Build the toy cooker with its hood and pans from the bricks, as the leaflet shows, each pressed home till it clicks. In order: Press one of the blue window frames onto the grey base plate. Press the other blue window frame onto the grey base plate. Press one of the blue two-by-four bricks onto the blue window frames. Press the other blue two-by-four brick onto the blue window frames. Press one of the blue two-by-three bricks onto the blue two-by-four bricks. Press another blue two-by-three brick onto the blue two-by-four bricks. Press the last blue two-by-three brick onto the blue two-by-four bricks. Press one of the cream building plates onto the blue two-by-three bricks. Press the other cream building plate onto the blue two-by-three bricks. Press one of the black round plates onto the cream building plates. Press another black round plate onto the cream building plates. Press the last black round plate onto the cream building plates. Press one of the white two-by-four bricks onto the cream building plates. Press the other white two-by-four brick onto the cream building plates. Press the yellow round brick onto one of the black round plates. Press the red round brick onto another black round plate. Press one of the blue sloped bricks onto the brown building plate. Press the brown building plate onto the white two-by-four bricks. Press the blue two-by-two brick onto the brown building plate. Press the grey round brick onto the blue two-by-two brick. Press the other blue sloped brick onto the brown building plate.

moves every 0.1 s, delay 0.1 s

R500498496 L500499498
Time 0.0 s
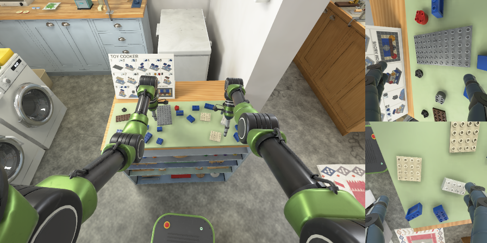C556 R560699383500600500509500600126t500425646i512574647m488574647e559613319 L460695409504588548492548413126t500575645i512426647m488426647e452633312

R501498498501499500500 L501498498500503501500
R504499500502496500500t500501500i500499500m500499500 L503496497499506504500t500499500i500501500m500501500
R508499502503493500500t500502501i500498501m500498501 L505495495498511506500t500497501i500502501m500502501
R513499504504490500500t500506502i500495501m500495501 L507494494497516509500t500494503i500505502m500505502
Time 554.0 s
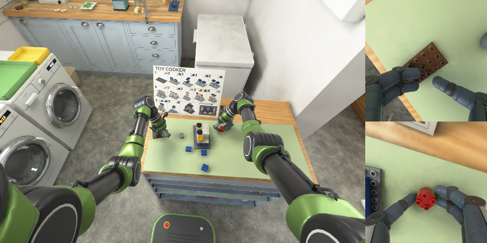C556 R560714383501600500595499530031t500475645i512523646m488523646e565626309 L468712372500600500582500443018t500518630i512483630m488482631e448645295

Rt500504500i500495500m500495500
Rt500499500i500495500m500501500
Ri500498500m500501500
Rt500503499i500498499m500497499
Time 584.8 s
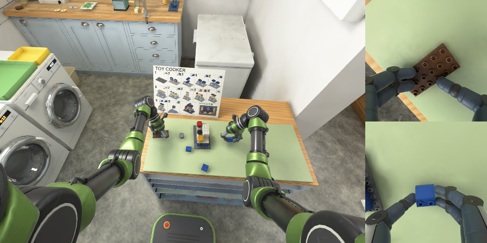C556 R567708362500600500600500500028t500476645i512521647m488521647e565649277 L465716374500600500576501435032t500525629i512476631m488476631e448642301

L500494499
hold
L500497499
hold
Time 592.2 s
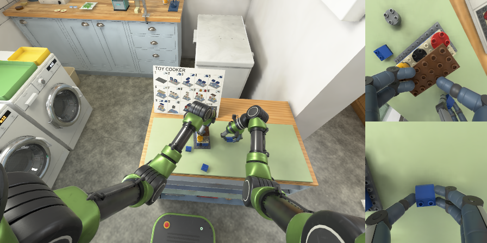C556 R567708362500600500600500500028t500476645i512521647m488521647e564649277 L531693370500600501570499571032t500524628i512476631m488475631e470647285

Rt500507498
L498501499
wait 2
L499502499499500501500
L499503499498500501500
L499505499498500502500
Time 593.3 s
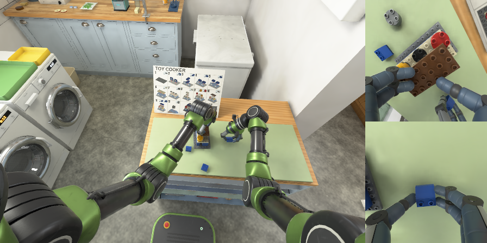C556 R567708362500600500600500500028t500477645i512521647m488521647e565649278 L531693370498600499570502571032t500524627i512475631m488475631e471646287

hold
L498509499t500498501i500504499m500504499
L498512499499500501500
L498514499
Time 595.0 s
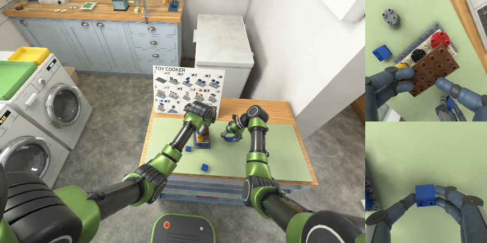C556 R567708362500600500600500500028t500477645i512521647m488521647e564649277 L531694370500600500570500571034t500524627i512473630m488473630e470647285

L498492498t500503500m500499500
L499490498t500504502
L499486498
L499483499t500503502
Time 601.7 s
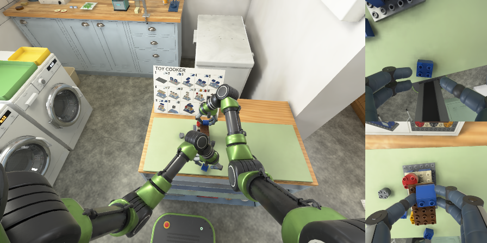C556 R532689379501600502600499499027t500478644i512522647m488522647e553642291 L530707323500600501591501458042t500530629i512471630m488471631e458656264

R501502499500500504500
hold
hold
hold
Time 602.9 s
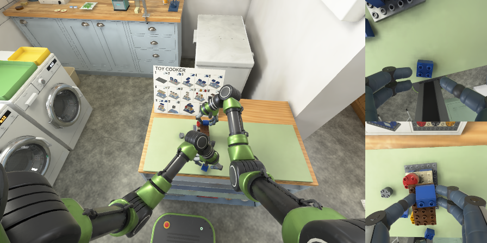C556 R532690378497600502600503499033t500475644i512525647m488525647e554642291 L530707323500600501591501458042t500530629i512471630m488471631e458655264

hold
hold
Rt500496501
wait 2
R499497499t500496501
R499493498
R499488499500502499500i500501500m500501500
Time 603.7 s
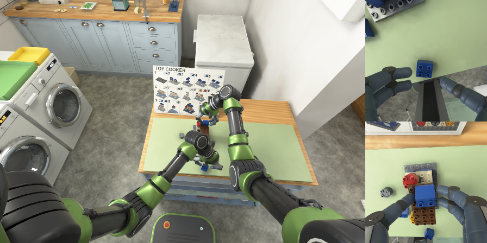C556 R532689378497600502600503499038t500471645i512526647m488526647e554642291 L530707323500600501591501458042t500530629i512471630m488471631e458655264

R499485499500504499500t500501500
R499483498500509500500t500502500
R498483497500515500500t500504500i500495500m500495500
R498487496499520499500t500505500
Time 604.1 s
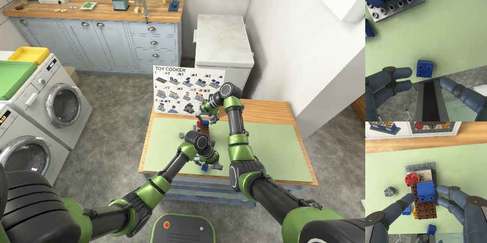C556 R532685378498600502600503493038t500472645i512527647m488527647e554642290 L530707323500600501591501458042t500530629i512471630m488471631e458655264

R497493496499523499500t500505500i500495500m500495500
R497497496499524499500t500505500i500495500m500495500
R497499496499525499500t500504500i500495500m500495500
R498500497499524499500t500504500i500495500m500495500
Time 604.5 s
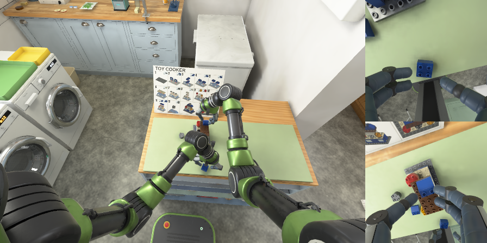C556 R531682377499600501593501464024t500478645i512520647m488520647e553645286 L530707323500600501591501458042t500530629i512471630m488471631e458655264

R499500497499522498500t500504500i500494500m500495500
R499500497500516499500t500504500i500494500m500495500
R499499498500510499500t500504500i500494500m500495500
Rt500504500i500494500m500494500
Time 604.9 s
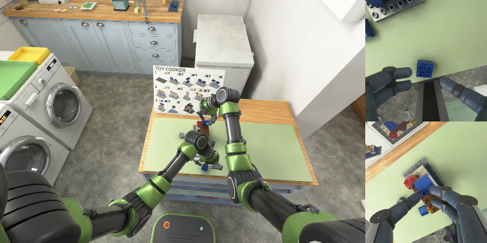C556 R531683376500600500584500446015t500483645i512514647m488515647e552646283 L530707323500600501591501458042t500530629i512471630m488471631e458655264

Rt500504500i500494500m500494500
Rt500504501i500494500m500494500
Rt500504500i500494499m500494499
Rt500505500m500495500
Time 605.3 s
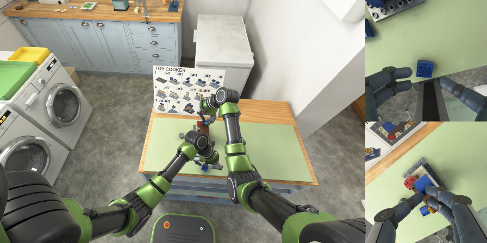C556 R531683376501600500583499444003t500487646i512507647m488508647e552647283 L530707323500600501591501458042t500530629i512471630m488471631e458655264

Rt500506500i500498500m500497500
R500499498t500505500
R501500498t500503499i500497500m500497499
R501501498t500508496i500493497m500493497
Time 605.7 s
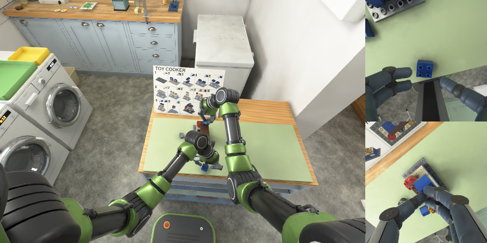C556 R531683376501600500583499444000t500493646i512504647m488504647e552647282 L530707323500600501591501458042t500530629i512471630m488471631e458655264

R501502498t500513493i500489495m500489495
R501503499t500518490i500486492m500486492
R500504499t500518490i500486492m500486492
R500504499t500517490i500486492m500486492
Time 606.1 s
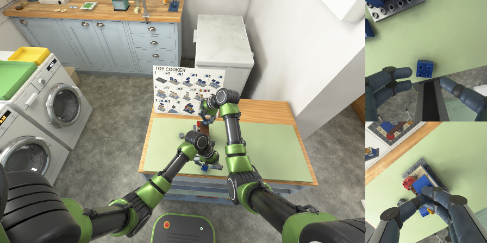C556 R532683376501600500583499444000t500497643i512501645m488501645e552647282 L530707323500600501591501458042t500530629i512471630m488471631e458655264

Rt500518489i500485492m500485492
hold
hold
hold
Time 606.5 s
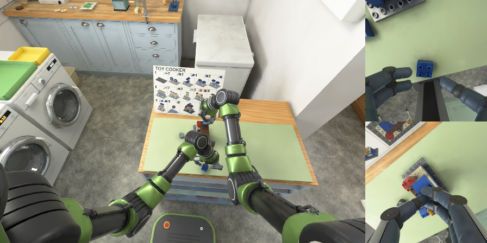C556 R532684376501600500583499444000t500498643i512501645m488501645e552647282 L530707323500600501591501458042t500530629i512471630m488471631e458655264

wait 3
R499500499
hold
hold
R499501499
R499502499
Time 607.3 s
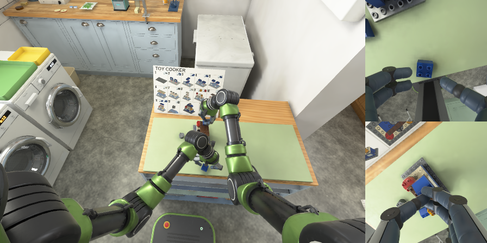C556 R532684376501600500583499444000t500498643i512501645m488501645e552647282 L530707323500600501591501458042t500530629i512471630m488471631e458655264

R499505499
R500506499
R500507499
hold
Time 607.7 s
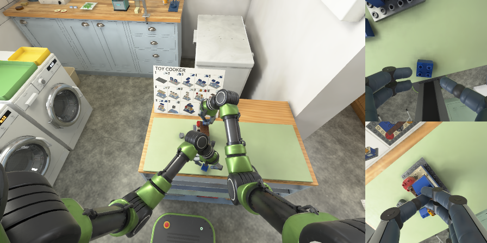C556 R532685376501600500583499444000t500499642i512500645m488501645e552647282 L530707323500600501591501458042t500530629i512471630m488471631e458656264

hold
R500504500
R500504501
R501504503
R501504504
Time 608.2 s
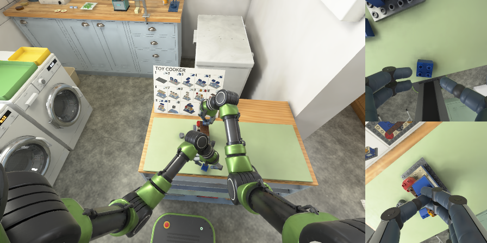C556 R532685377501600500583499444000t500500642i512500644m488501645e552647283 L530707323500600501591501458042t500530629i512471630m488471631e458656265

hold
R501504502
hold
hold
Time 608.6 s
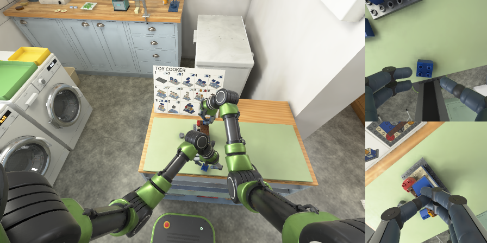C556 R532686378501600500583499444000t500500641i512499644m488501645e552647284 L530707323500600501591501458042t500530629i512471630m488471631e458655265

hold
R500499500
R499496500
R499494501500498500500
R499493501500495500500
R499493503500489500500i500485492m500484492
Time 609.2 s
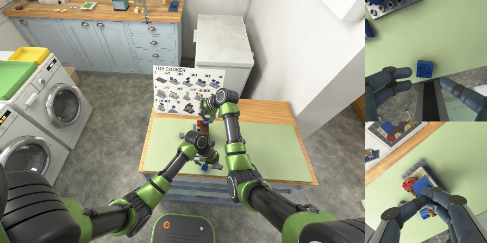C556 R531684378501600500584499446000t500499642i512500645m488500645e552646284 L530707323500600501591500458042t500530629i512471630m488471631e458655264

R499495504500483500500i500486492m500485492
R500497505500478500500
R500498506500476501500m500486492
R500499506500475501500
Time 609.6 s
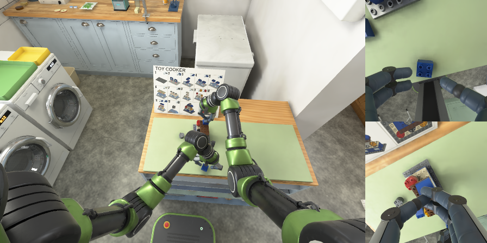C556 R532683380501600500594499466000t500499642i512500645m488500645e553643289 L530707323500600501591501458042t500530629i512471630m488471631e458655264

R500500506500475500500
R500500506500475500500
R499499506500477500500
R499499504499484500500
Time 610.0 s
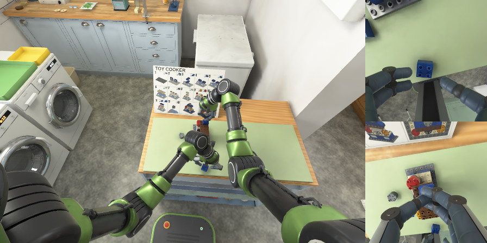C556 R532684382501600500600499494000t500499642i512500645m488500645e553639295 L530707323500600501591501458042t500530629i512471630m488471631e458655264

R499499501499490500500
R500499500
R500500499
hold
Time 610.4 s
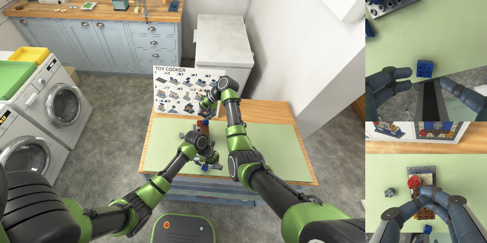C556 R532684383501600499600499503000t500499642i512500645m488500645e553637297 L530707323500600501591501458042t500530629i512471630m488471631e458655264

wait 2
R501502499
R501504498
R501505498
R501505498
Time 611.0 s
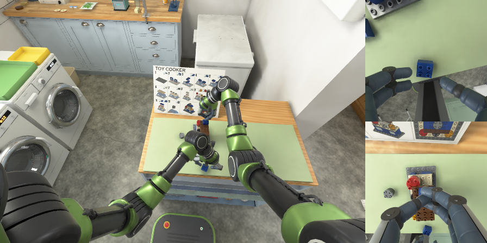C556 R532685383501600499600499503000t500499642i512500645m488500645e553637298 L530707323500600501591501458042t500530629i512471630m488471631e458655264

R501505499
R500505500
R500505500
R499506500
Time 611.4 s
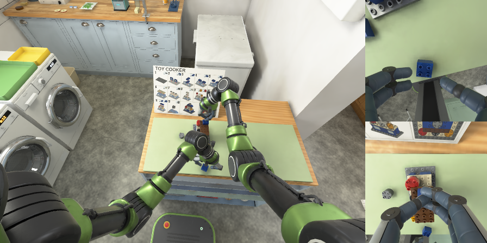C556 R532686383501600499600499503000t500499642i512500645m488499644e553637298 L530707323500600501591501458042t500530629i512471630m488471631e458656264

hold
hold
hold
hold
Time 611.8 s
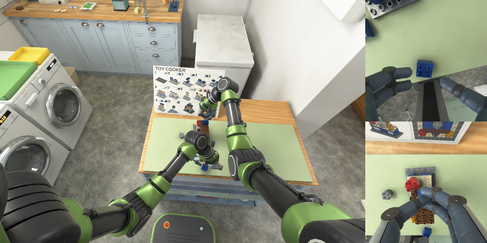C556 R532686384501600499600499503000t500499642i512500645m488499644e553637298 L530707323500600501591501458042t500530629i512471630m488471631e458655264

hold
R499506498
R499508498
R499510498
R499511498
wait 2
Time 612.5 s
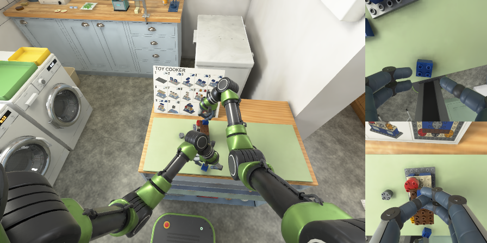C556 R532687384501600499600499503000t500499642i512500645m488498642e553636299 L530707323500600501591501458042t500530629i512471630m488471631e458656265

hold
R497505498m500489496
R497501498
R497496498
R498492498t500515491i500487492m500489495
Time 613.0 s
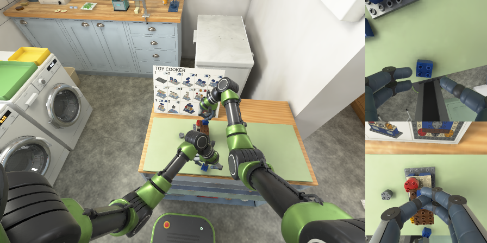C556 R532687384500600499600500503000t500500642i512500645m488498642e553636299 L530707323500600501591501458042t500530629i512471630m488471631e458655265

R498489496t500505496i500496496m500498498
R499486494t500486502i500513501m500514502
R500486492t500473504i500527502m500527503
R500488492t500474504m500524503
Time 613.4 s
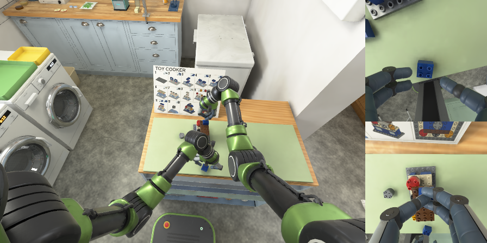C556 R532683382501600499600499503000t500495642i512505644m488503644e553637297 L530707323500600501591500458042t500530629i512471630m488471631e458655263

R500492494t500481502i500519501m500520501
Rm500510500
hold
hold
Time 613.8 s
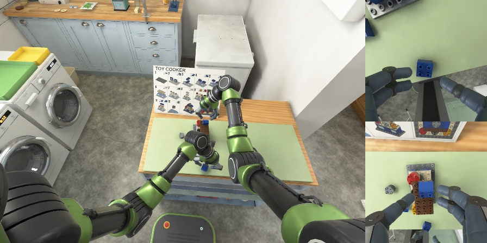C556 R532681381501600499600499503039t500471645i512528646m488527646e553638296 L530707323500600501591501458042t500530629i512471630m488471631e458655264

hold
hold
R504499496503497501500
R509499493506494501500
R517500488510490501500
